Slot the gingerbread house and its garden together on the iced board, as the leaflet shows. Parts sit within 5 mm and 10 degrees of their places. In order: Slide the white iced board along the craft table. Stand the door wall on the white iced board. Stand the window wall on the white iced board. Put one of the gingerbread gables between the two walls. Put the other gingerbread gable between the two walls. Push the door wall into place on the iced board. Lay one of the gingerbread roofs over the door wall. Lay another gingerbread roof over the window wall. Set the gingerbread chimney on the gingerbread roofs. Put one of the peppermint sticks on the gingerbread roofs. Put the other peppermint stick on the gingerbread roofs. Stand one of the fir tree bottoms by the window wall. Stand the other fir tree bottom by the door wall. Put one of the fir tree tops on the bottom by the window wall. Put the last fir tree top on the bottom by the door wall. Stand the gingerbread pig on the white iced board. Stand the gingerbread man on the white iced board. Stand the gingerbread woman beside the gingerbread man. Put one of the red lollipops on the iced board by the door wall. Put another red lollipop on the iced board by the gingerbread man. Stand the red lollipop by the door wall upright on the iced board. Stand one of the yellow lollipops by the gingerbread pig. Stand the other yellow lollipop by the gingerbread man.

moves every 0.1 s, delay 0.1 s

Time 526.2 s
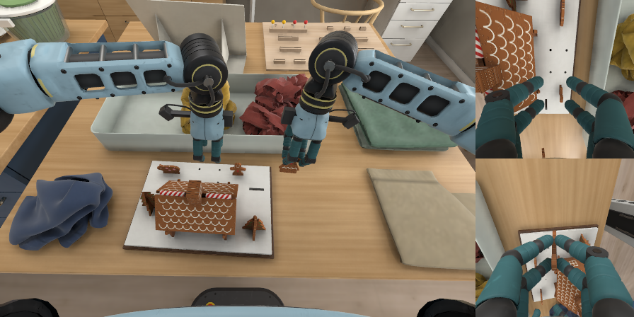C555 R530605325491597478494477403000t519491631i519508631m481508630r481491631e599560291 L482600328497600505503495600029t519523631i519478630m481477631r481522631e413540299 E500555

R463545505492503505500i500481490r500518490 L446469483498498498500
R473541503496502503500 L446469483498498498500
R484528500 L446469484499498498500e460494461
R493515499 L449472484499498499500
L463480488
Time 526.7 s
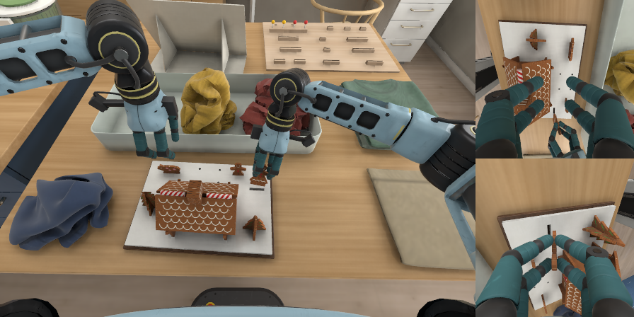C555 R515623327483593467491465407000t519491631i519508631m481508630r481492630e587569296 L460587322501600504500496600029t519523631i519478630m481477631r481523631e393538284 E500555

L481490493499499500500
hold
hold
hold
hold
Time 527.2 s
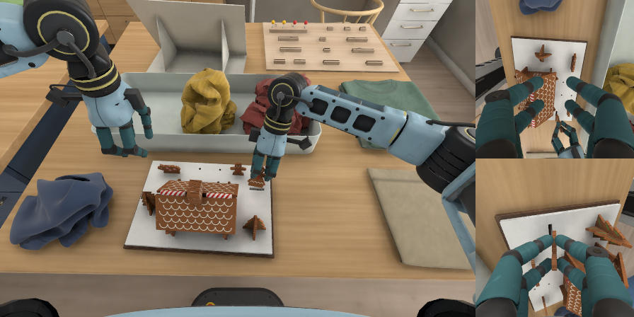C555 R515624327483593467491466406000t519491631i519508631m481508630r481492630e587570296 L450583319502600503499497600029t519523631i519478630m481477631r481523631e386537277 E500555

L500499498
hold
hold
L501499499
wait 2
R501502499
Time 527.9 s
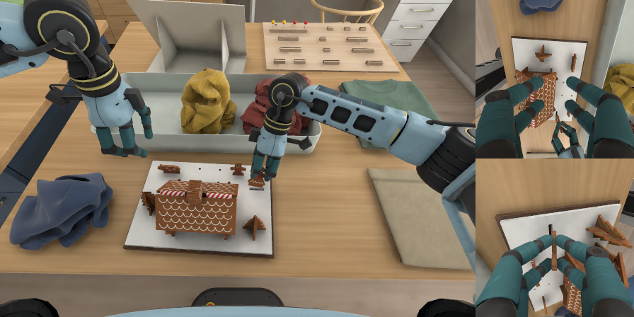C555 R515624327483593468491466406000t519491631i519508631m481508630r481492630e587570296 L450583319502600503499497600029t519523631i519478630m481477631r481523631e386537277 E500555

R502505499500499501500
R503508499
R504509500
R503508500
R502507500
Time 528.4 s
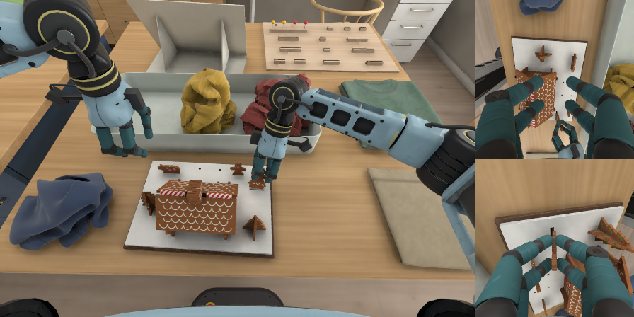C555 R516627327482593467492465406000t519491631i519508631m481508630r481492630e587570296 L450583319502600503499497600029t519523631i519478630m481477631r481523631e386537277 E500555

R501505500
R501503500
R501501499504500500500
R501500497508500499500
R501500493514500499500
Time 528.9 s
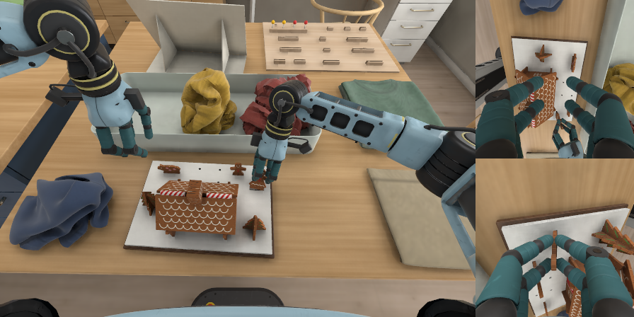C555 R516629328482594469492467406000t519491631i519508631m481508630r481491630e587571295 L450583319502600503499497600029t519523631i519478630m481477631r481523631e387537277 E500555

R502500490518500499500
R503500487521500499500
R504500487521499498500
R501501489516499493500
R497502493509499488500
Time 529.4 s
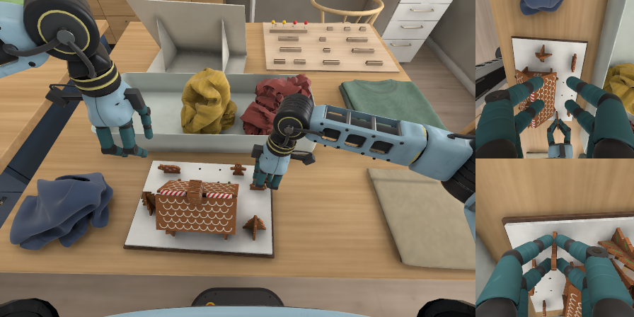C555 R517628325485599495492494400000t519491631i519508631m481508630r481492630e595570292 L450583319502600503499497600029t519523631i519478630m481477631r481523631e387537277 E500555

R494504497503500485500
R493505499500500485500
R495505499499500489500
R497503499500500494500
hold
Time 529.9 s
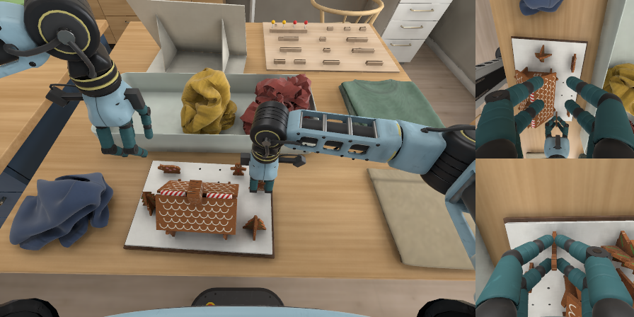C555 R514630324503600500492500400000t519491631i519508631m481508630r481492630e587569296 L450583319502600503499497600029t519523631i519478630m481477631r481523631e387537277 E500555

hold
hold
hold
Rt500506497i500490496m500491496r500509496
Rt500499500i500499500m500501500r500501500
R501499499t500498500i500502500m500502500r500498500
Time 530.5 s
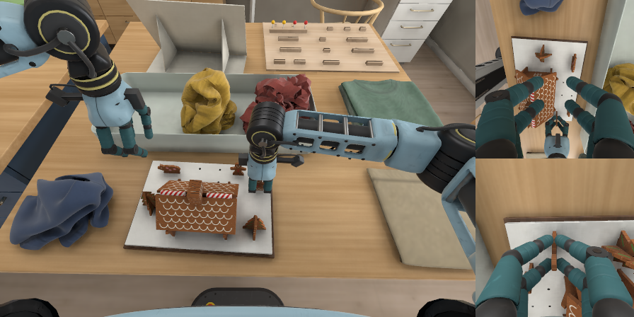C555 R514630324504600500492500400001t519491631i519508631m481508630r481491630e586569297 L450583319502600503499497600029t519523631i519478630m481477631r481523631e387537277 E500555

R501495499t500496500i500504500m500504500r500496500
R501479499t500490500i500512499m500510500r500489500
R501460499t500487499i500515499m500514500r500485500
R507448498t500491500i500511500m500510501r500490501
R515447497500499500500
